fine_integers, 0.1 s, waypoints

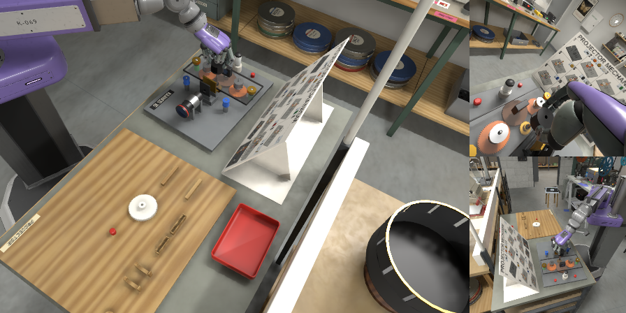R 365 594 132, 0 0 -100, 75 66 0, 34, tips 15 22 122, 23 71 123, 6 71 123, -8 28 66, -17 31 58. Base. Camera 1033 111 842, -42 37 -83, 59 80 6
36529,59448,13195,-13019,-28591,32,3361,1504,2241,12162,2338,7090,12283,579,7114,12266,-766,2839,6561,-1680,3052,5751,0,0,0

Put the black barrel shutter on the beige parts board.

36860,58876,13996,-12803,-28690,15,1863,1547,3554,11851,2311,6580,12223,644,6386,12046,-866,2839,6261,-1680,3151,5651,23,4,-9
